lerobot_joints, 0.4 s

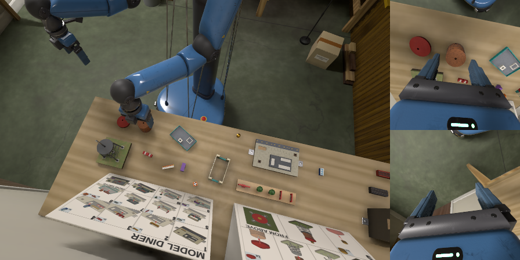R joints 15 4 110 0 -114 -15, 434 -307 122, 0 0 -100, 0 100 0, 94. L joints -17 12 89 0 -101 37, 495 91 67, 1 0 -100, -35 94 0, 70. Torso joints 806. Base. Camera 629 448 808, -29 -20 -93, -58 81 0
{"right_j1.pos": 14.5, "right_j2.pos": 3.7, "right_j3.pos": 110.2, "right_j4.pos": 0.0, "right_j5.pos": -113.9, "right_j6.pos": -14.5, "right_grip.pos": 100, "left_j1.pos": -16.7, "left_j2.pos": 12.4, "left_j3.pos": 89.1, "left_j4.pos": -0.1, "left_j5.pos": -101.3, "left_j6.pos": 37.1, "left_grip.pos": 75, "t1.pos": 805.7, "forward.pos": 0.0, "left.pos": 0.0, "turn_left.pos": 0.0}

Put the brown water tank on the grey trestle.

{"right_j1.pos": 14.5, "right_j2.pos": 3.7, "right_j3.pos": 110.3, "right_j4.pos": 0.0, "right_j5.pos": -113.9, "right_j6.pos": -14.6, "right_grip.pos": 100, "left_j1.pos": -16.8, "left_j2.pos": 12.3, "left_j3.pos": 88.8, "left_j4.pos": -0.1, "left_j5.pos": -101.0, "left_j6.pos": 37.2, "left_grip.pos": 75, "t1.pos": 805.7, "forward.pos": 0.0, "left.pos": 0.1, "turn_left.pos": 0.0}
